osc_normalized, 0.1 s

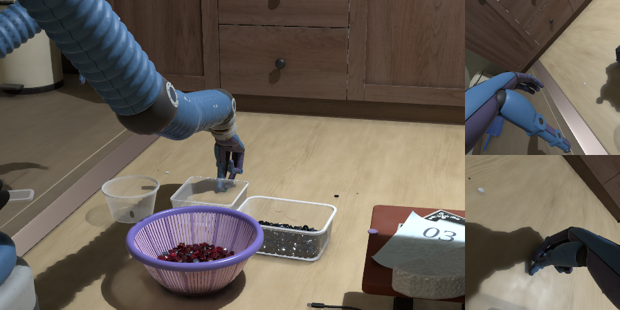R 937 -336 14, -22 6 -97, 96 -17 -23, 8, tips 14 24 144, 23 47 140, 6 46 140, -9 32 71. L 874 -29 312, -1 0 -100, -100 0 1, 116, tips 15 27 139, 23 -111 142, 6 -111 142, -11 -112 137. Camera -838 -897 781, 90 27 -35, 28 -96 -2

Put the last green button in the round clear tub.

[0.003, -0.012, 0.009, 0.013, 0.008, 0.000, 0.87, 0.000, 0.000, 0.000, 0.000, 0.000, 0.000, 0.000, 0.000, 0.000, 0.000, 0.000, 0.000, 0.000, 0.000, 0.000, 0.000, 0.000, 0.000, -1.00, 0.000, 0.000, 0.000, 0.000, 0.000, 0.000, 0.000, 0.000, 0.000, 0.000, 0.000, 0.000]
